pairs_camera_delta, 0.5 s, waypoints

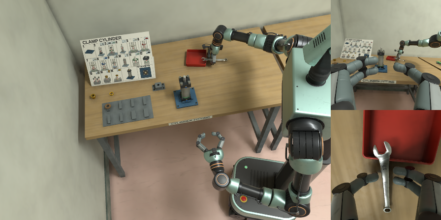R 297 -326 1916, -11 55 83, -5 -83 55, 28, tips 0 -23 129, 12 22 131, -12 22 131. L 202 109 1387, -17 -87 46, 98 -19 1, 29, tips 0 24 129, 12 -23 131, -12 -23 131. Base. Camera 2317, -9 -54 -84

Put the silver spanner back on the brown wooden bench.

R: position x=+0 y=+0 z=+1 grip=-11 thumb thumb_x=+0 thumb_y=+5 thumb_z=-1 index index_x=+0 index_y=-4 index_z=-2 middle middle_x=+0 middle_y=-4 middle_z=-2 | L: position x=+0 y=+1 z=+0 grip=-1 thumb thumb_x=+0 thumb_y=+1 thumb_z=+0 index index_x=+0 index_y=+0 index_z=+0 middle middle_x=+0 middle_y=+0 middle_z=+0 | base forward=+0 left=+0 turn_left=+0.0
